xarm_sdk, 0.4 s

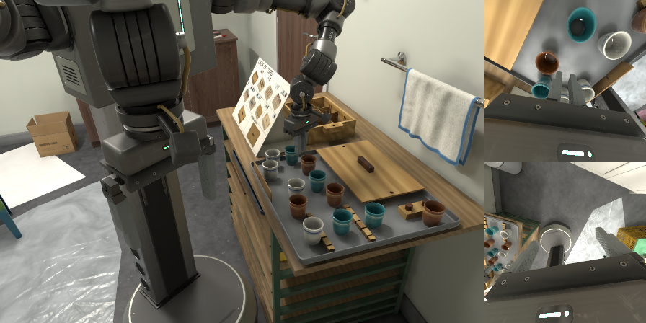R 544 -275 431, 0 0 -100, 0 -100 0, 110. L 267 383 123, 0 0 -100, -11 -99 0, 14. Base. Camera 863 -449 718, -62 58 -53, 71 70 -7
right.set_servo_cartesian([543.7, -274.9, 430.6, 179.9, 0.0, 0.0])
right.set_gripper_position(850)
left.set_servo_cartesian([267.1, 383.3, 123.1, -179.9, -0.1, -6.6])
left.set_gripper_position(108)
base.move(0.0, 0.0, 0.0)

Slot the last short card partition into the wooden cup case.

right.set_servo_cartesian([543.6, -274.9, 430.7, 180.0, 0.0, 0.0])
left.set_servo_cartesian([239.7, 303.6, 120.0, -179.9, -0.2, -21.7])
